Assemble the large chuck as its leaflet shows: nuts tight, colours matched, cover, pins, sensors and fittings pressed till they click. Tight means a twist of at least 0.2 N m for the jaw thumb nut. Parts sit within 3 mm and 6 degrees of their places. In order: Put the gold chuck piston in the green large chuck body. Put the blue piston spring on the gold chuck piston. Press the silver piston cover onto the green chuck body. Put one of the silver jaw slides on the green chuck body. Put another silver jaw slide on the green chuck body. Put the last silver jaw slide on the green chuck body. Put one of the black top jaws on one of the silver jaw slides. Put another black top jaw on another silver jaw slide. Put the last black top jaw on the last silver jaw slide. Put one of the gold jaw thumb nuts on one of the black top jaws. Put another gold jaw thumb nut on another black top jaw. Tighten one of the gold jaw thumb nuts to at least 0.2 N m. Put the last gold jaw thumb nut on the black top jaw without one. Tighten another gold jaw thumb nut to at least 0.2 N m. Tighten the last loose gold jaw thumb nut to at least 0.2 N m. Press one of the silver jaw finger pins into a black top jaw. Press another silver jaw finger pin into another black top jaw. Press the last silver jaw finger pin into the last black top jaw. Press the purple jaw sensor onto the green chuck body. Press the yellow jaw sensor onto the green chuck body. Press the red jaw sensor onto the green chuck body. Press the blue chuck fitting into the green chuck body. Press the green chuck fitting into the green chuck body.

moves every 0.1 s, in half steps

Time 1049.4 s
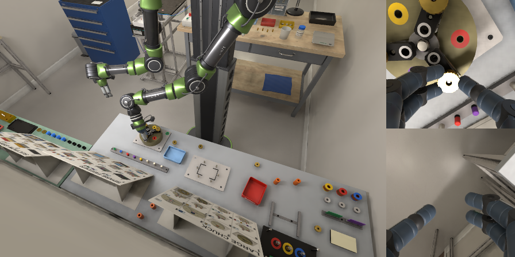C554 R350709482501600500533500406034t500474646i512525647m488525646e441648476 L422715395500600500540501408015t500517645i512484646m488485646e499636417

hold
hold
hold
hold
L503498499500508500500
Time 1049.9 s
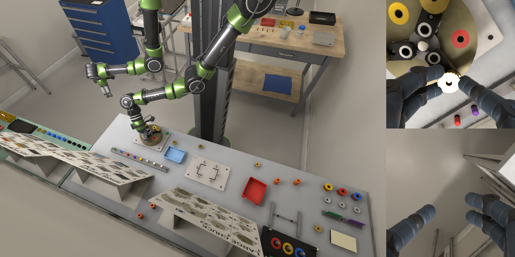C554 R350709482501600500533500406034t500474646i512525647m488525646e441648476 L422715395500600500540501408015t500517645i512484646m488485646e498635417

L503498499500516500500
L504498500500516500500
hold
hold
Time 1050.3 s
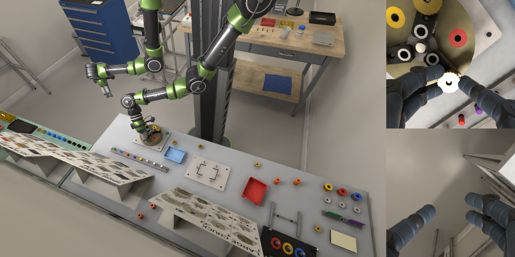C554 R350709482501600500533500406034t500474646i512525647m488525646e441648476 L422715395500600501533501406015t500517645i512484646m488485646e500636417

hold
L504498502500510500500
L504498502500518500500
hold
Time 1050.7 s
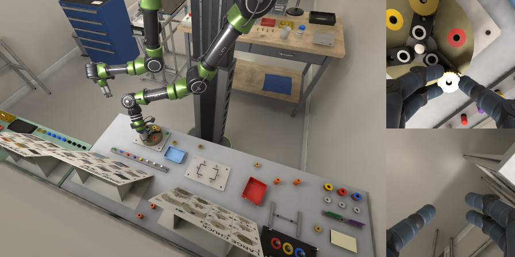C554 R350709482501600500533500406034t500474646i512525647m488525646e441648476 L422715395500600501528501404015t500517645i512484646m488486645e500637418

hold
Li500519492m500516494
hold
L504500502500502500500
hold
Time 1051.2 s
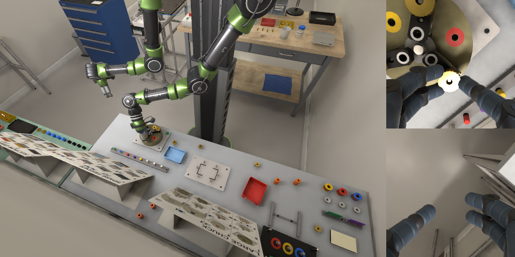C554 R350709482501600500533500406034t500474646i512525647m488525646e441648476 L422715395500600501526501403014t500517645i512484646m488487645e501637418

hold
L504498500500510500500
L504498500500516500500
L504498502500516500500
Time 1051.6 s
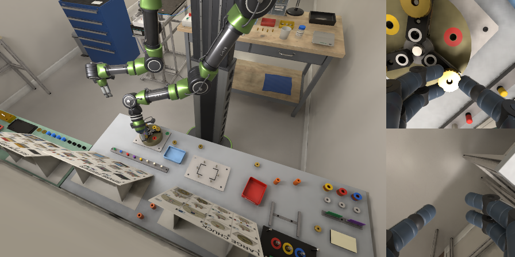C554 R350709482501600500533500406034t500474646i512525647m488525646e441648476 L422714395500600501520501402014t500517645i512484646m488487645e502637418

Lt500480491m500513495
hold
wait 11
Lt500482493i500517493m500510496
Lt500492498i500507498m500504499
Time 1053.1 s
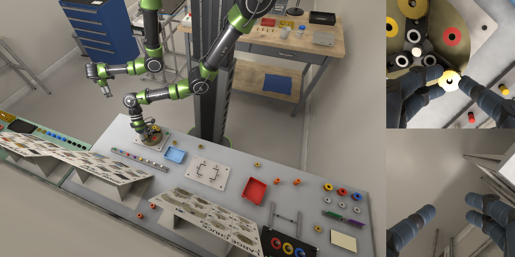C554 R350709482501600500533500406034t500474646i512525647m488525646e441648476 L422714395500600501518501402014t500517645i512484646m488488645e503638418

Lt500501500i500499500m500499500
Lt500502500i500498500m500498500
Lt500503500i500497500m500497500
Lt500503500i500497500m500496500
L504500500i500497500m500496500
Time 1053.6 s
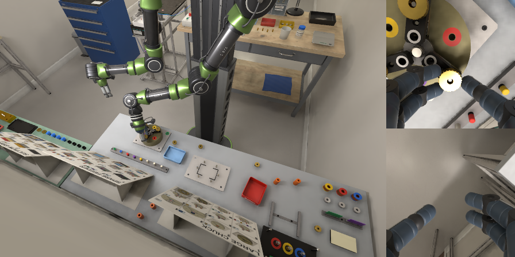C554 R350709482501600500533500406034t500474646i512525647m488525646e441648476 L422714395500600501518501402022t500521645i512480647m488484645e503638418

Lm500497500
hold
hold
L502498501
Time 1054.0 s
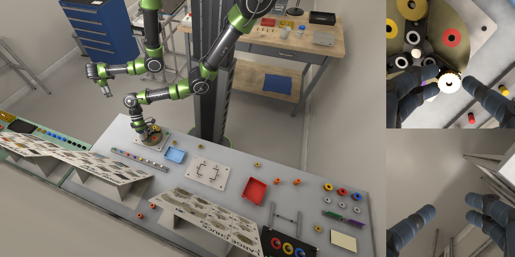C554 R350709482501600500533500406034t500474646i512525647m488525646e441648476 L422715395500600501518501402025t500522645i512478647m488481646e503638418

hold
hold
hold
Lm500501500
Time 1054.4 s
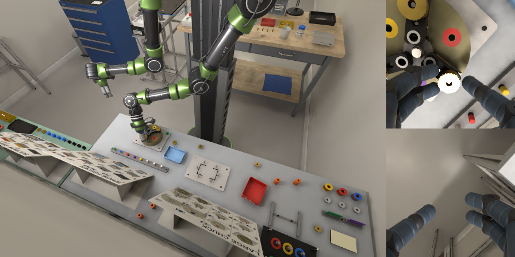C554 R350709482501600500533500406034t500474646i512525647m488525646e441648476 L422715395500600501518501402025t500522645i512478647m488481646e503638418

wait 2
Lt500495500i500505500m500503501
hold
Lt500495500i500505500m500498501
Lt500501500i500505500m500498500
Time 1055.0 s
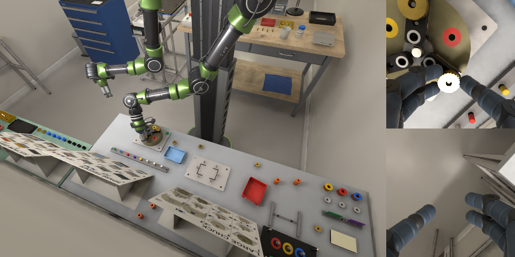C554 R350709482501600500533500406034t500474646i512525647m488525646e441648476 L422714395500600501518501402020t500519646i512483647m488481647e503638418

Lt500501500i500505500
Lt500496499i500502499m500504499
Lt500488496i500507497m500510497
Lt500486495i500508496m500511497
Li500509497
Lt500485494i500511496m500512496
Li500512495m500513495
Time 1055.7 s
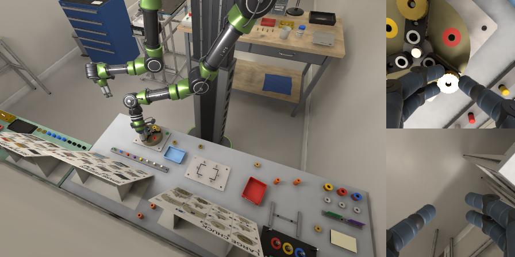C554 R350709482501600500533500406034t500474646i512525647m488525646e441648476 L422715395500600501518501402016t500517645i512485646m488482646e503638418

hold
Lt500485494
Li500511496
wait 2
L502498501499508502500
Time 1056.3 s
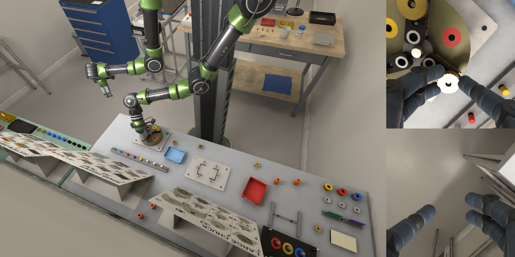C554 R350709482501600500533500406034t500474646i512525647m488525646e441648476 L422715395500600501517501402016t500517645i512485646m488482646e503638418

L502498501499516502500
L503498499500516500500
L504498500500510500500
hold
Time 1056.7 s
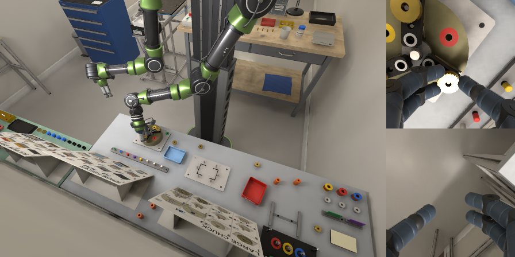C554 R350709482501600500533500406034t500474646i512525647m488525646e441648476 L422715395500600501510501400016t500517645i512485646m488483646e504639418

hold
hold
L502498501500508500500
L502498501500516500500
L503496499500516500500
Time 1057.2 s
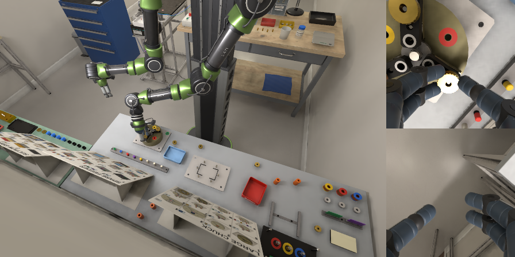C554 R350709482501600500533500406034t500474646i512525647m488525646e441648476 L422715395500600501506501400016t500517645i512485646m488483646e505639418

Lt500484493i500512495m500513495
Lt500482492i500514495m500515495
L502498501t500480491i500516494m500517494
Lt500479490i500517493m500518493
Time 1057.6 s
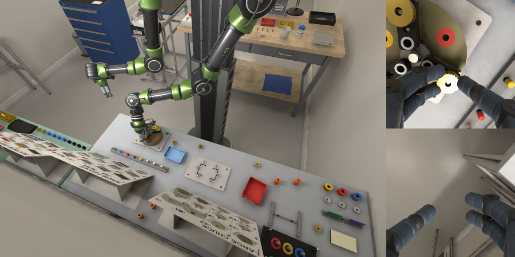C554 R350709482501600500533500406034t500474646i512525647m488525646e441648476 L422715395500600501502501400015t500516645i512485646m488482646e506639418

hold
L502498501499506502500i500516493
L502498501499514502500
L504498502499516502500
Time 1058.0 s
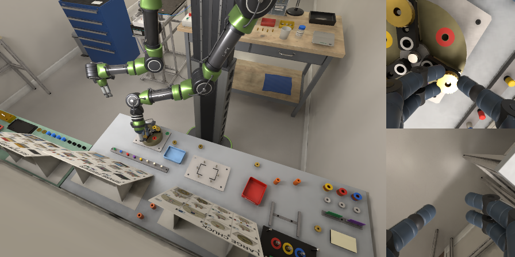C554 R350709482501600500533500406034t500474646i512525647m488525646e441648476 L422715395500600501499501400015t500516644i512485646m488482646e506640418

L504496502500512500500
hold
hold
L502498501
hold
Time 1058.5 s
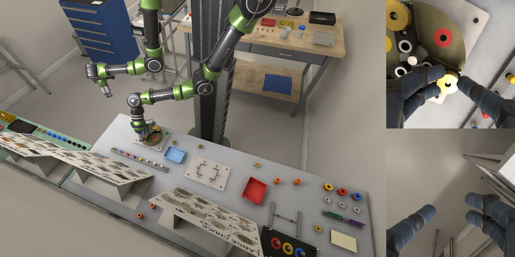C554 R350709482501600500533500406034t500474646i512525647m488525646e441648476 L422715395500600501495501400014t500516644i512486646m488482646e507640418

hold
L502498501500510500500
L502498501500518500500
hold
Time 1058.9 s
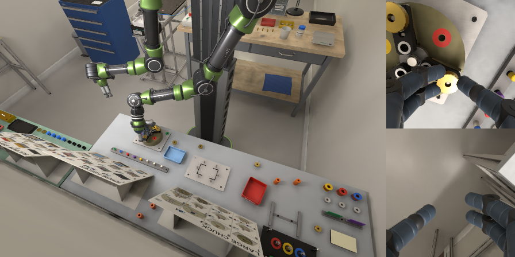C554 R350709482501600500533500406034t500474646i512525647m488525646e441648476 L422715395500600501489501401014t500515644i512486646m488482646e508640418

Lt500480491i500515494m500519492
hold
hold
L502498501500512500500
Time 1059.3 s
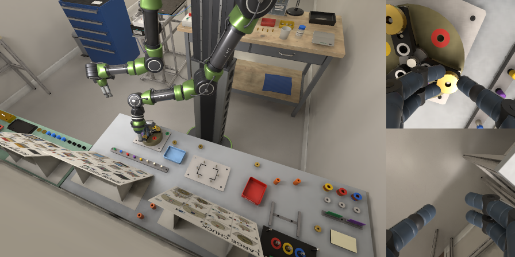C554 R350709482501600500533500406034t500474646i512525647m488525646e441648476 L422715395500600501487501401014t500516644i512486646m488483646e509641418

L502496501499518502500
L502496501499518502500
hold
hold
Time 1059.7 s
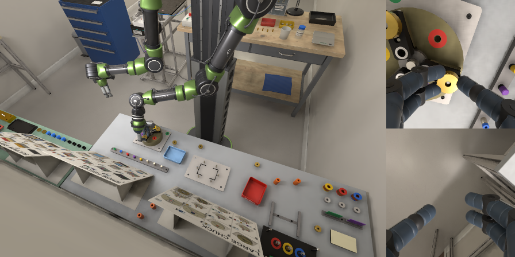C554 R350709482501600500533500406034t500474646i512525647m488525646e441648476 L422715395500600500479500402014t500516644i512485646m488483646e510641418

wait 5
L504496502
hold
hold
L502496501500510500500
L502496501500518500500
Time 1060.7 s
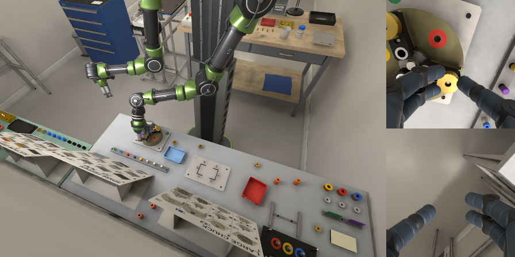C554 R350709482501600500533500406034t500474646i512525647m488525646e441648476 L422714395500600501477500403014t500516644i512485646m488483646e511642418

hold
L502496501500510500500
hold
hold
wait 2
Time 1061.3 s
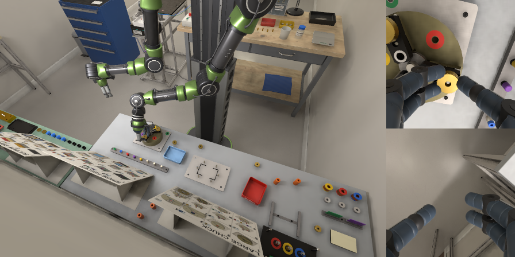C554 R350709482501600500533500406034t500474646i512525647m488525646e441648476 L422714395500600501472501404014t500516644i512485646m488483646e511642418

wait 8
Lm500520491
L504496502500506500500
L504496502500514500500
L502496501500518500500
hold
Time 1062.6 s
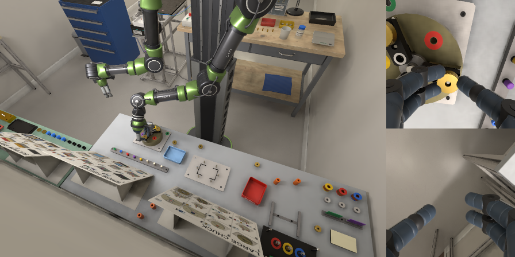C554 R350709482501600500533500406034t500474646i512525647m488525646e441648476 L422714395500600501466501406014t500516644i512485646m488483646e512642418

hold
L504496502499504502500
hold
hold
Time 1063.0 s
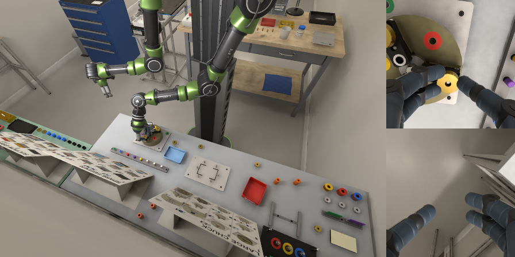C554 R350709482501600500533500406034t500474646i512525647m488525646e441648476 L422714395500600500464500407014t500516644i512485646m488483646e513643418

L502496501500510500500
L502496501500518500500
L502496501500518500500
hold
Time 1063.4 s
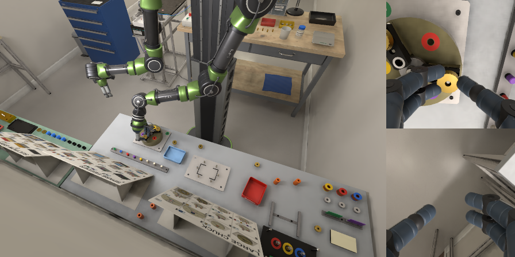C554 R350709482501600500533500406034t500474646i512525647m488525646e441648476 L422714395500600500458500409014t500516644i512485646m488483646e514643418

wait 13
Lt500488495i500510496m500512495
Lt500498499i500502499m500502499
Lt500501500i500499500m500499500
L504498500t500502500i500498500m500498500
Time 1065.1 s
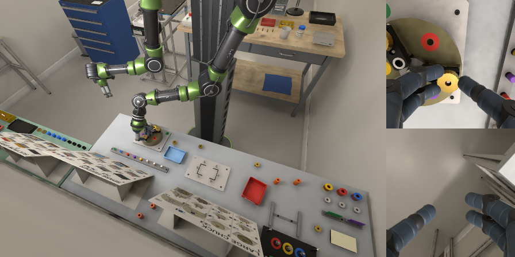C554 R350709482501600500533500406034t500474646i512525647m488525646e441648476 L421714395500600500457500410018t500517645i512483646m488482646e514643418

Lt500503500i500497500m500497500
Lt500506500i500493500m500494500
Lt500507500i500493500m500494500
Lm500497500
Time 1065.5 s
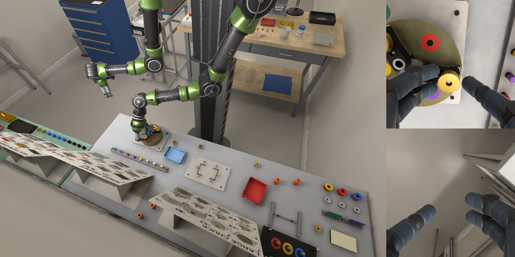C554 R350709482501600500533500406034t500474646i512525647m488525646e441648476 L422714395500600500456500410029t500523645i512477646m488476646e514643418

Lt500503501m500499500
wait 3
L502496501
L502492501
L502484501
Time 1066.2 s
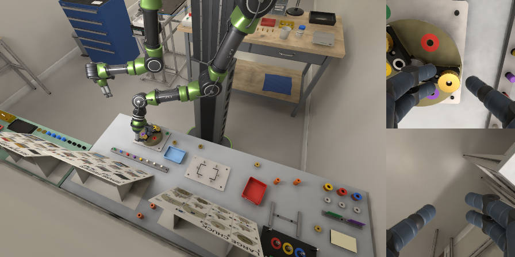C554 R350709482501600500533500406034t500474646i512525647m488525646e441648476 L422714395500600500456500410034t500526646i512475646m488475646e514643418

L504476502
L504472502
L504468502
L502470501
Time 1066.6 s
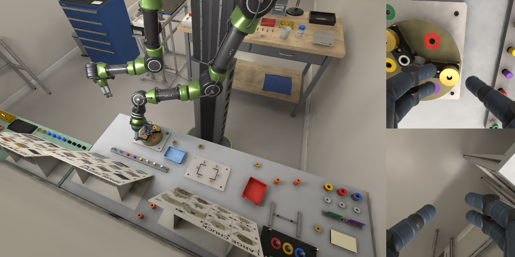C554 R350709482501600500533500406034t500474646i512525647m488525646e441648476 L422710395500600500456500410034t500526646i512475646m488475646e515643418

hold
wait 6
L503500499
hold
hold
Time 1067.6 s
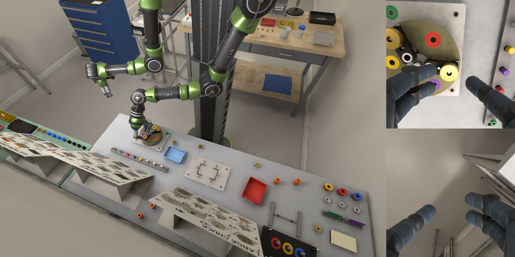C554 R350709482501600500533500406034t500474646i512525647m488525646e441648476 L422708394500600500456500410034t500526646i512475646m488475646e515643418

hold
L506502474500498500500t500497500i500502500m500502500
L511506445500496500500t500495500i500505500m500504500
L511506421m500504500
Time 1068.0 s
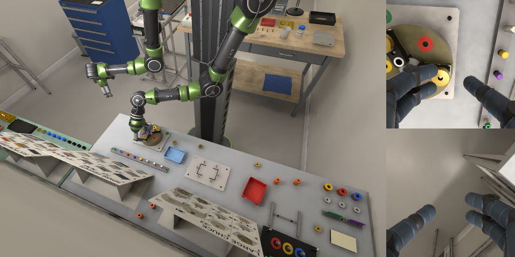C554 R350709482501600500533500406034t500474646i512525647m488525646e441648476 L422709389500600500457500410028t500523646i512478646m488478646e515643417

L513508413500496500500t500494498i500504499m500504499
L510514418500496500500t500499500i500501500m500502500
L512524428500496500500
L510532436500496500500
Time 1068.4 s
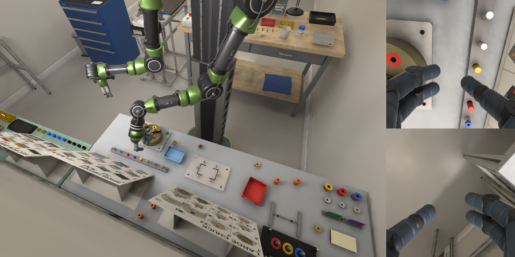C554 R350709482501600500533500406034t500474646i512525647m488525646e441648476 L424712376500600501459501409024t500521645i512480646m488480646e514643413

L511536439
L509536440499496502500
L510536443
L509530453
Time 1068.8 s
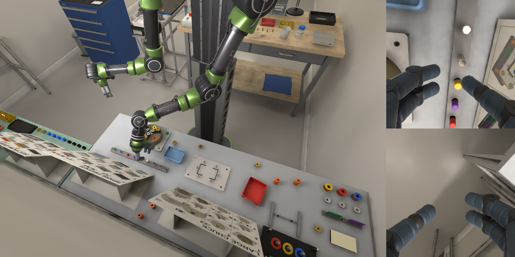C554 R350709482501600500533500406034t500474646i512525647m488525646e441648476 L425718366500600501461501408024t500521646i512480646m488480646e512641409

L507524468
L505518480
L504516487
hold
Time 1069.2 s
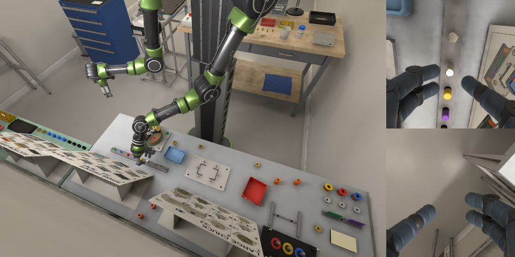C554 R350709482501600500533500406034t500474646i512525647m488525646e441648476 L425721362500600501461501408024t500521646i512480646m488480646e510640407

hold
hold
L503498499
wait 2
L504506500t500499499
L504512500t500493498i500505499m500504499
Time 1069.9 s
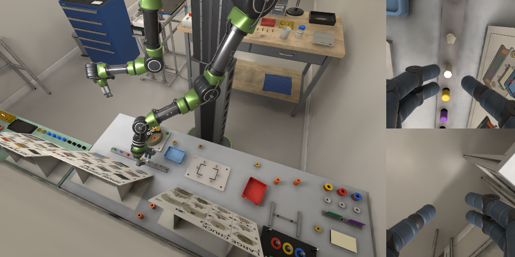C554 R350709482501600500533500406034t500474646i512525647m488525646e441648476 L425722362500600501461501408024t500521645i512480646m488480646e510640407

L505518498t500497500i500503500m500502500
L504518500t500496499i500504499m500503499
L504516500t500488495i500509497m500510497
L504510500t500499500i500501500m500501500
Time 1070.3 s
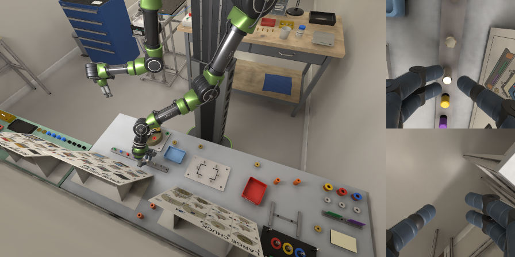C554 R350709482501600500533500406034t500474646i512525647m488525646e441648476 L426725362500600501461501408012t500514643i512485645m488485645e509640407

L504508502t500494498i500505499m500504499
L504506502t500504502i500498501m500497501
L502504501t500505503i500497502m500498502
Lt500506503
